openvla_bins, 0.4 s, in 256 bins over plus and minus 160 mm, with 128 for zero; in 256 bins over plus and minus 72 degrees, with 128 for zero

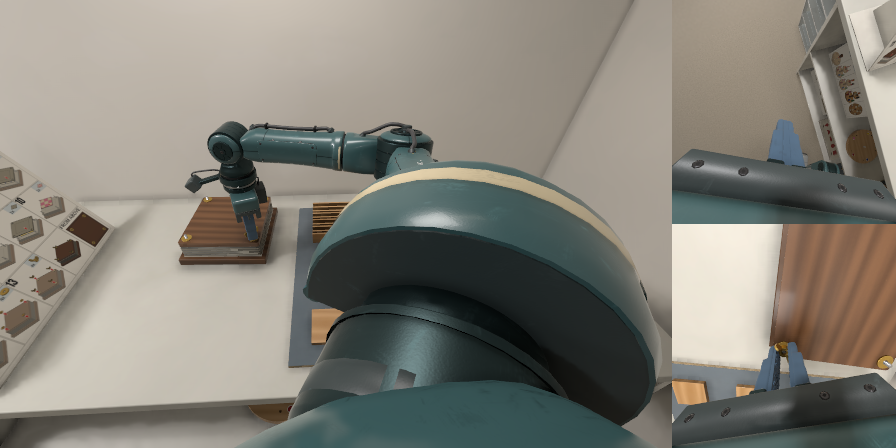R -188 17 659, 0 77 64, -38 -59 71, 13. L -468 332 99, -33 60 73, 44 -58 68, 0. Base. Head -64 40. Camera 520, 0 -77 -64

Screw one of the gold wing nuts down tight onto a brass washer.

128 128 128 128 158 153 22 128 128 128 128 128 128 0 128 128 128 128 128
